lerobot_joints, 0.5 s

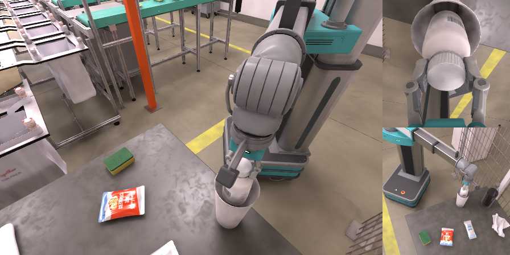R joints -69 180 185 0 -90 4, 354 789 259, 0 0 -100, 91 -42 0, 36. Torso joints 710. Camera 427 1008 593, 9 -70 -70, -100 -9 -3
{"j1.pos": -68.9, "j2.pos": 180.0, "j3.pos": 184.7, "j4.pos": 0.1, "j5.pos": -89.9, "j6.pos": 4.0, "grip.pos": 51, "t1.pos": 709.7}

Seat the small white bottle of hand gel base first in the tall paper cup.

{"j1.pos": -68.9, "j2.pos": 179.9, "j3.pos": 184.6, "j4.pos": 0.1, "j5.pos": -89.8, "j6.pos": 4.0, "grip.pos": 2, "t1.pos": 652.1}
